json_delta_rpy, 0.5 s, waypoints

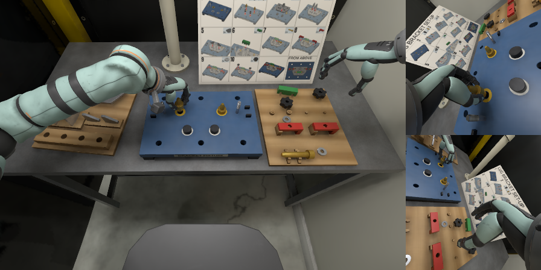R 481 -315 194, 0 0 -100, 76 65 -1, 60, tips 13 3 104, 18 76 105, 3 76 105. L 512 70 80, 0 0 -100, -71 70 -1, 19, tips 13 -24 104, 20 -55 106, 5 -56 105. Base. Head 0 50. Camera 157 -1 510, 50 0 -87, 0 -100 0

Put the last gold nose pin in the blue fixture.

{"right": {"position": {"x": 0.1, "y": -0.1, "z": -0.1}, "thumb": {"thumb_x": 0.2, "thumb_y": 0.1, "thumb_z": -0.1}, "index": {"index_x": 0.0, "index_y": 0.5, "index_z": -0.1}, "middle": {"middle_x": -0.5, "middle_y": -0.1, "middle_z": 0.0}}, "left": {"position": {"x": -0.9, "y": 0.7, "z": -13.6}, "rotation": {"roll": -0.1, "pitch": 0.0, "yaw": 0.0}, "grip": 0.05, "thumb": {"thumb_x": -1.0, "thumb_y": -10.0, "thumb_z": -3.0}, "index": {"index_x": -1.0, "index_y": 6.0, "index_z": -2.0}, "middle": {"middle_x": 0.5, "middle_y": 5.1, "middle_z": -1.9}}, "base": {"forward": 0.0, "left": 0.1, "turn_left": 0.0}}
